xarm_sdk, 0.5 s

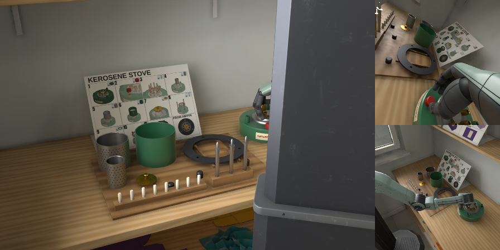R 684 145 114, 0 0 -100, -2 100 0, 32, tips 19 31 149, 31 82 150, 9 82 150, -13 48 79. Base. Camera -787 89 721, 88 23 -41, 24 -97 -2
arm.set_servo_cartesian([683.8, 144.7, 114.4, -179.9, 0.2, -179.0])
arm.set_gripper_position(235)
arm.move_thumb(19.2, 30.9, 148.7)
arm.move_index(30.5, 81.5, 149.5)
arm.move_middle(8.7, 82.0, 149.6)
arm.move_ring(-13.4, 48.1, 79.4)
base.move(0.0, 0.0, 0.0)

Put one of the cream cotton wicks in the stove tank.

arm.set_servo_cartesian([683.7, 144.8, 113.8, -180.0, 0.1, -178.9])
arm.set_gripper_position(362)
arm.move_thumb(19.2, 8.8, 151.7)
arm.move_index(26.6, 105.9, 152.9)
arm.move_middle(6.5, 57.7, 126.6)
arm.move_ring(-13.4, 48.1, 79.8)
